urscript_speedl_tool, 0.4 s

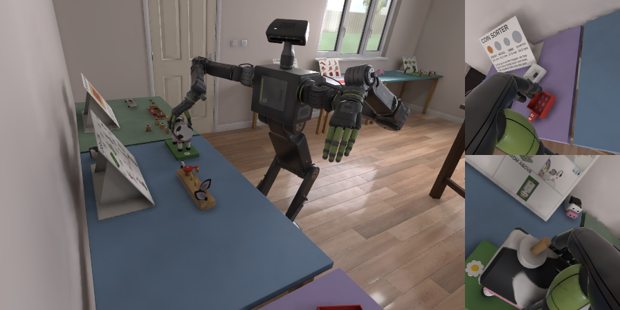R -233 519 1282, 1 100 -3, -87 0 -48, 78, tips 15 0 125, 21 93 127, 4 92 126, -13 91 121, -28 92 108. L 298 319 684, -4 100 -8, 47 9 88, 96, tips 15 12 123, 21 -106 124, 4 -106 125, -13 -107 122, -28 -104 102. Base. Camera 650, 3 46 89, 100 -6 0

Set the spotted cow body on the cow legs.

speedl(in_tool([-0.001, -0.002, 0.018, 0.00, 0.00, -0.02]), a=5) # right
rq_move(89) # right
set_thumb([0.000, 0.000, 0.000]) # right
set_index([0.000, 0.000, 0.000]) # right
set_middle([0.000, 0.000, 0.000]) # right
set_ring([0.000, 0.000, 0.000]) # right
set_little([0.000, 0.000, 0.000]) # right
speedl(in_tool([0.000, 0.000, 0.000, 0.00, 0.00, 0.00]), a=5) # left
rq_move(0) # left
set_thumb([0.000, 0.000, 0.000]) # left
set_index([0.000, 0.000, 0.000]) # left
set_middle([0.000, 0.000, 0.000]) # left
set_ring([0.000, 0.000, 0.000]) # left
set_little([0.000, 0.000, 0.000]) # left
set_base([0.000, 0.000, 0.000])
